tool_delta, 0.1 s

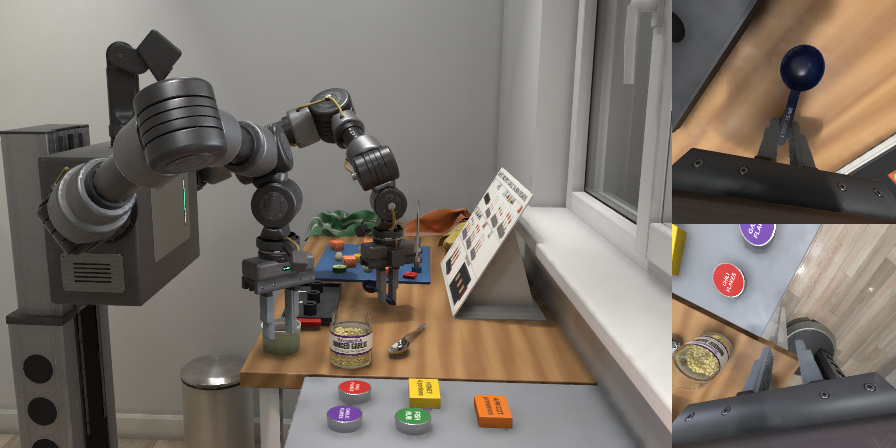R -93 409 1093, 0 100 0, -78 0 -62, 32. L 109 482 1480, 0 100 0, 90 0 44, 15. Base. Camera 511, 0 21 98, 100 0 0

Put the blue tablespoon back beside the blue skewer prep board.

R499500500 L508516474500500486485 B500500500
